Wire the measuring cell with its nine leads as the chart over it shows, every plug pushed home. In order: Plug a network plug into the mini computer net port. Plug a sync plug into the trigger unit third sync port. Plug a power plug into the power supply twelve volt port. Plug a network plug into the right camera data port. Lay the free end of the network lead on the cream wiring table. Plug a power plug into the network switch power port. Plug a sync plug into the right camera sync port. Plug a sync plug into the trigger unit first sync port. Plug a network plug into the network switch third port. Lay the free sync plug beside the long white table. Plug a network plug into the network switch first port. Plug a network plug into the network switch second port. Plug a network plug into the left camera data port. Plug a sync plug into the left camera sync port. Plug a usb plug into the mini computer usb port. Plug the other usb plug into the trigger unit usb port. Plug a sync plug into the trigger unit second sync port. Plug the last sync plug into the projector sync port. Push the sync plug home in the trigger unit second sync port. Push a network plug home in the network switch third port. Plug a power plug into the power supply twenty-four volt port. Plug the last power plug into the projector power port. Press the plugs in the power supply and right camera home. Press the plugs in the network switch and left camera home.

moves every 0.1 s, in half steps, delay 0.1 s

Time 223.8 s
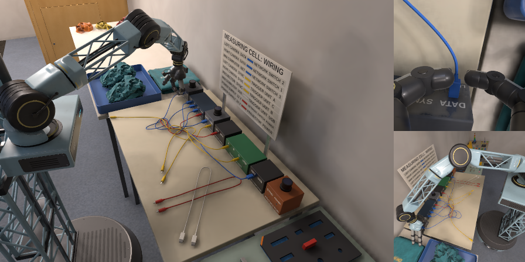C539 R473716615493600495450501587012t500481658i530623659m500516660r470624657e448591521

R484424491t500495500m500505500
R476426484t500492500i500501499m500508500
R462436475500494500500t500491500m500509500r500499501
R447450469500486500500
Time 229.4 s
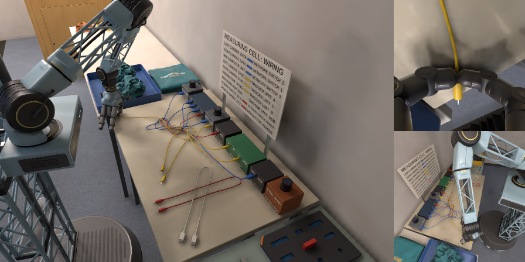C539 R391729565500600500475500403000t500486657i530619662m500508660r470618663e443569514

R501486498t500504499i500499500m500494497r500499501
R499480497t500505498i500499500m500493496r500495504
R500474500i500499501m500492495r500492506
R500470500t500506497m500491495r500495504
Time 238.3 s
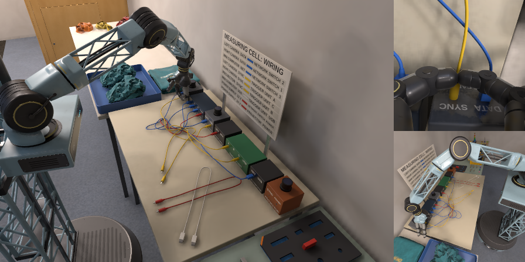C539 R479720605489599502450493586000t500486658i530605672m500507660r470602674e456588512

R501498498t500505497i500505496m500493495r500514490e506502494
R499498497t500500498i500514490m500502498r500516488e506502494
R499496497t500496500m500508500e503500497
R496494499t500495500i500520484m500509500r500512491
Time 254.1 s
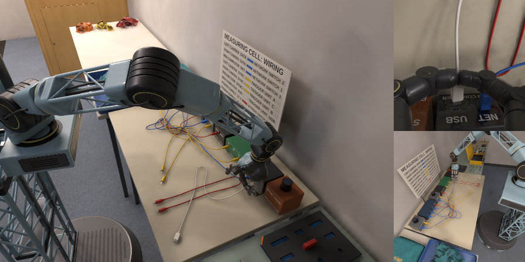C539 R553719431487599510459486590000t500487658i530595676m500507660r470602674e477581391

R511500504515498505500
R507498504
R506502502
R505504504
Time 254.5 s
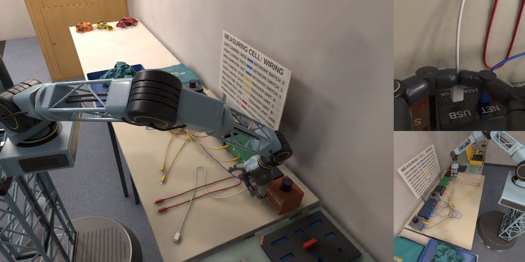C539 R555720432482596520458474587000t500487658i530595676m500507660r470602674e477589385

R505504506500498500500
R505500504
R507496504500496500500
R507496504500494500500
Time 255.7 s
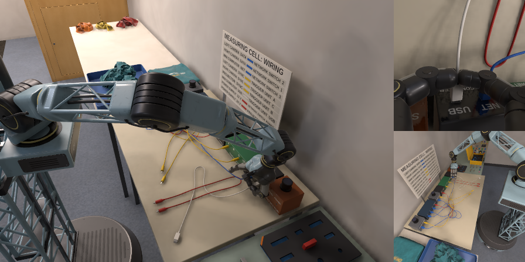C539 R557720433479596519454473585000t500486658i530595676m500507660r470602674e479592388

R512498508
hold
hold
R505496504498498499500t500507496i500502499m500490493r500503498
R499496502t500502498i500514493m500497497r500513491
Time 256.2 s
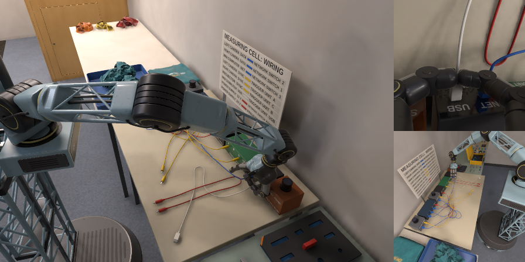C539 R558720433480596519452473584000t500486658i530595676m500507660r470602674e479592388

R497498501t500497499i500521488m500506499r500520485
R496498499t500495500m500509500r500519486
R496496499t500495500i500515489m500510500
R496492499i500512490m500506501r500508494
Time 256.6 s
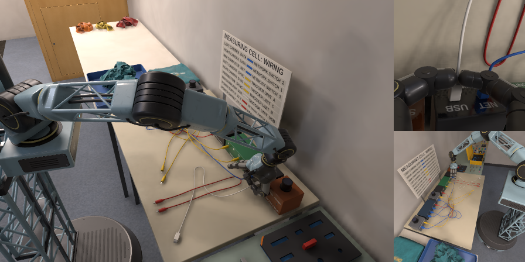C539 R558720433480596518452474584003t500485658i530613666m500511659r470613667e479591388

R494484498500502500500m500502500r500505496
R491476495500508500500r500505496
R479462487499522497500t500501500r500505496
R463456478497540497500t500499500m500501500r500505496e458426466
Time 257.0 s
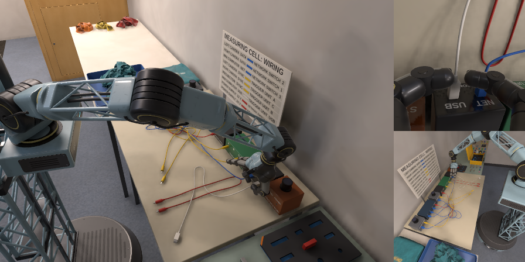C539 R557717433480596519454474585012t500481658i530624657m500516660r470618663e478588387

R446460466495560496500t500495500m500505500r500505496
R435474459493572496500t500492500m500508500
R430486455493576496500t500491500m500509500
R429492452492578498500r500502498
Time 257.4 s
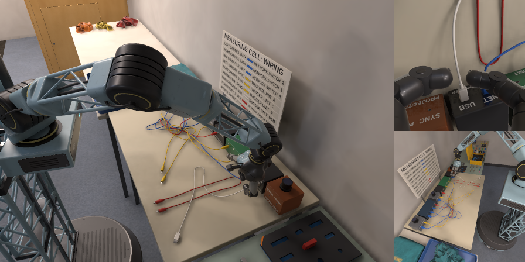C539 R547710427491597520488479597019t500478658i530625657m500520660r470623658e468570382

R429498452492578500500
R430500455492576500500
R432500457491576501500
R431498453492576504500r500503497
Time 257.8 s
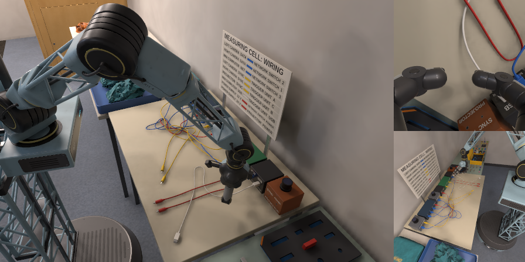C539 R533709417503599516541484590031t500472657i530625657m500526660r470623659e459553385

R433500454492576504500
R430500455492576506500
R432498457492576506500
R434498456493576508500
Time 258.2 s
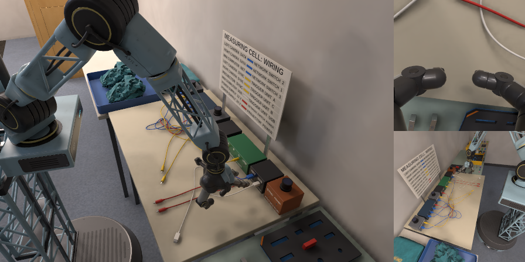C539 R519709407508599508583489555031t500471658i530625657m500526660r470622659e454542395

R433498454495576509500
R433500454495576509500
R431500453495572509500
R432504456497564510500
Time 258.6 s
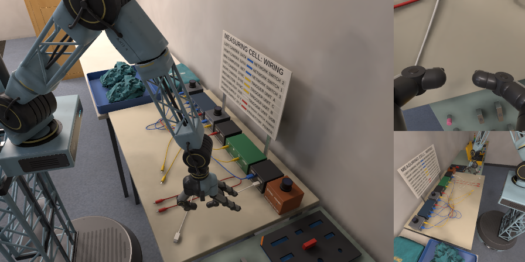C539 R505709398506600501600494504032t500471658i530625657m500526660r470622659e451536404

R436512457500548508500
R443522461500530506500
R461532471499514504500
R478538485
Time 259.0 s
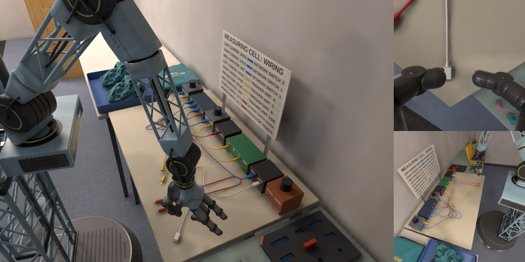C539 R492711389501600500595499468032t500471658i530625657m500526660r470622659e450535404

R492534493500500500500
R497524497
R500512500
hold
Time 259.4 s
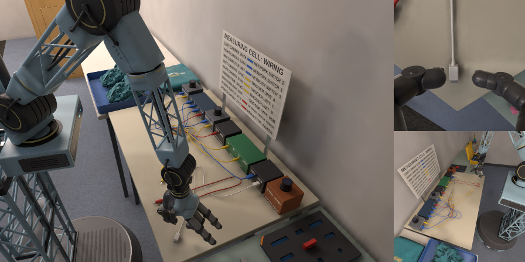C539 R489717386500600500594500466032t500471658i530625657m500526660r470622659e453539401

hold
hold
R496508499500498500500t500502500m500498500r500502498
R494520498500496500500t500505500m500495500
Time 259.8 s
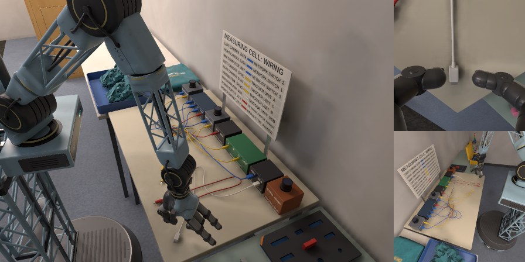C539 R489718387500600499594500466032t500471658i530625657m500526660r470622659e454540401

R492532498500494500500
R490536499500494500500t500504500m500495500r500503497
R489534501500494500500t500503500m500495500
R494528500500496500500
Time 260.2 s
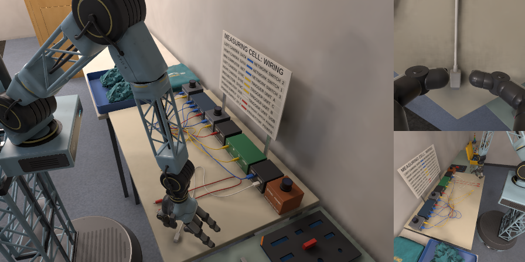C539 R488724386500600500595500470023t500476658i530625657m500522660r470621660e457544399

R496522499t500503500m500497500
R499516497t500503500
Rt500500499i500499501m500498499r500503497
Rt500502498i500495504m500494497r500501499
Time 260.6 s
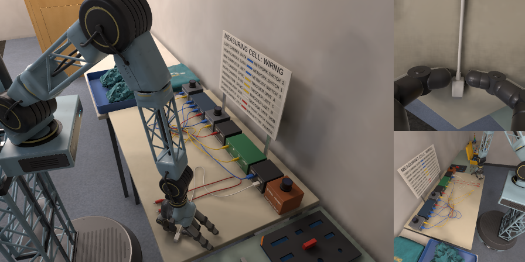C539 R487728386500600500596500471016t500478658i530625657m500518660r470621660e459547397

Rt500502500i500500501m500500501r500504496
Rt500502500i500500501m500498500r500504496
Rt500500501i500503498m500501502r500505495
Rt500503501m500496501
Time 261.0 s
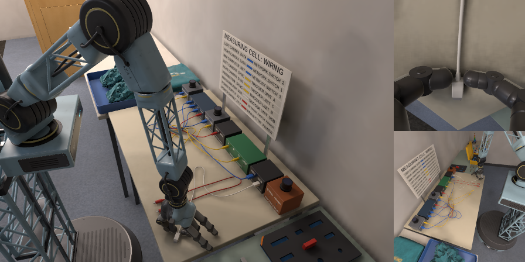C539 R487729386500600500596500471012t500480657i530624658m500515660r470620661e460548397

Rt500505500m500496500
Rt500505500m500495500
Rt500505500m500495500
R500498500t500504500m500495500
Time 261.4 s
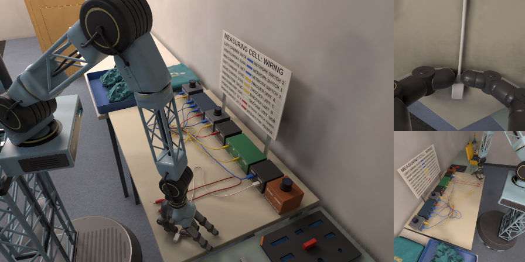C539 R487729386500600500596500471005t500483658i530625657m500512660r470619662e460548397

R500494500t500504500
R500488500t500504500
R500480500t500501499i500499500m500497498r500505496
R500474500t500502498i500496503m500494496r500502499
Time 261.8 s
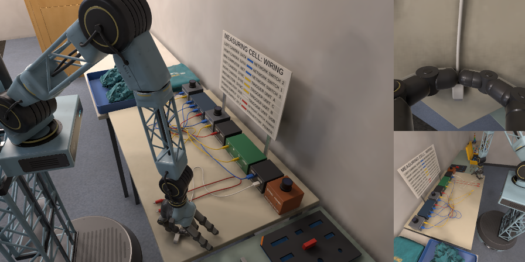C539 R487728386500600500596500471000t500487658i530625657m500509661r470619662e459547397

R500468500t500502497i500494505m500493495r500498501
R500474500t500505497i500492506m500491495r500495504
Ri500492506m500491495r500492506
Ri500492506m500490495r500492506
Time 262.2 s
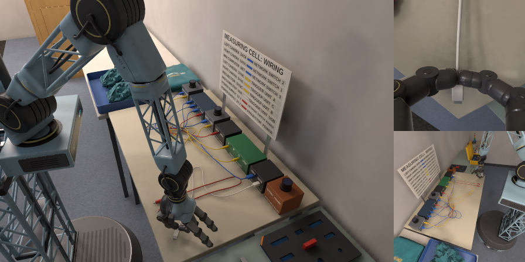C539 R487722386500600499596500471000t500487658i530619661m500508660r470618662e455542399

Rt500506497i500492505r500492506
Ri500492505m500489494r500492505
R500492500500498500500t500507496i500492505m500488493r500493504
R499478502500496500500i500492505r500495503
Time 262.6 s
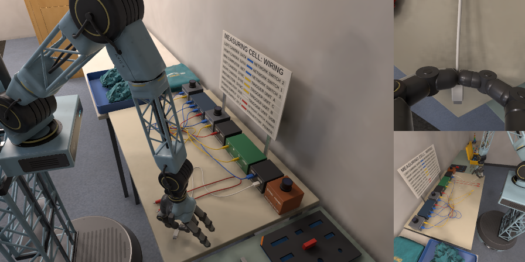C539 R487722386500600500596500471000t500487658i530609668m500507660r470609669e455542399

R505458510500484500500i500492504r500494503
R514442523502466501500i500491504r500494503
R529444541502446501500i500493504
R541460561502432501500r500495503
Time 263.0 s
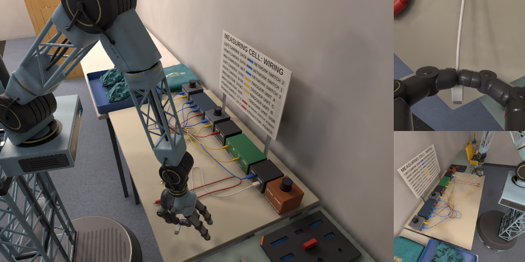C539 R488714388500600500599500483000t500487658i530599674m500507660r470602673e451536400

R551480577503424503500i500497502r500495502
R556492581503422503500
R556498581504420501500
R556500581504420501500
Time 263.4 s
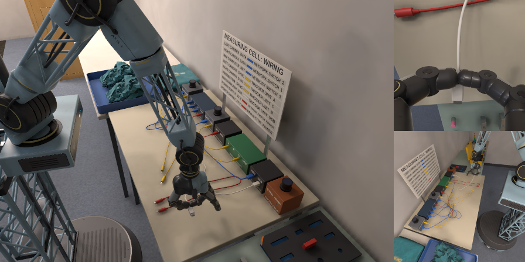C539 R498709402498600501594501534000t500487658i530595676m500507660r470596676e450535404

R554500582503420503500
R556500583503422503500
R556500583504422501500
R556502583502422501500
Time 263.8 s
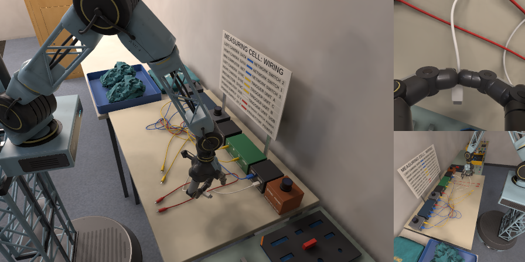C539 R509709419495600502561501579000t500487658i530595676m500507660r470595676e455539406

R556502583501422503500
R555500584501422503500
R556502581501424503500
R557508579499428502500
